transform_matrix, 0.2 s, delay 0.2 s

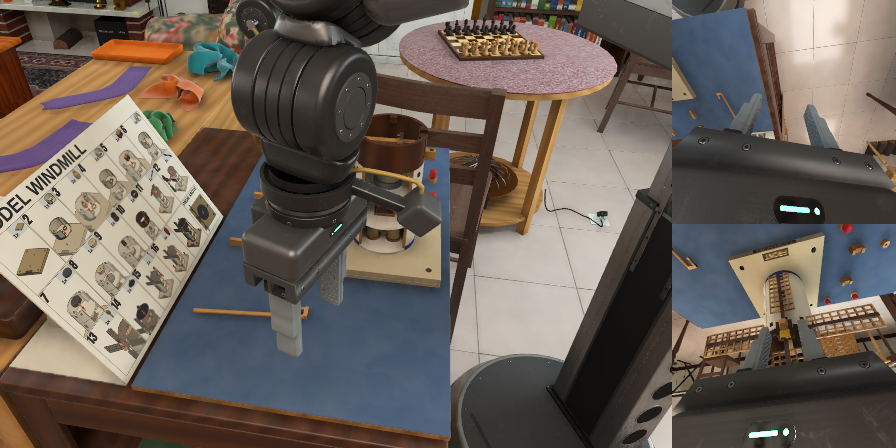R 529 -220 253, -43 18 -89, -38 -92 -1, 38. L 665 241 313, 0 0 -100, 71 71 0, 60. Base. Camera 729 554 661, -21 -76 -61, -97 26 1
right matrix: 0.819 -0.384 -0.427 0.529 -0.336 -0.923 0.184 -0.220 -0.466 -0.007 -0.885 0.253; gripper: 0.038
left matrix: -0.708 0.706 0.001 0.665 0.706 0.708 0.004 0.241 0.002 0.003 -1.000 0.313; gripper: 0.060
base: 0.000 0.000 0.000

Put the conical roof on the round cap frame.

right matrix: 0.821 -0.384 -0.422 0.540 -0.340 -0.923 0.179 -0.231 -0.458 -0.003 -0.889 0.275
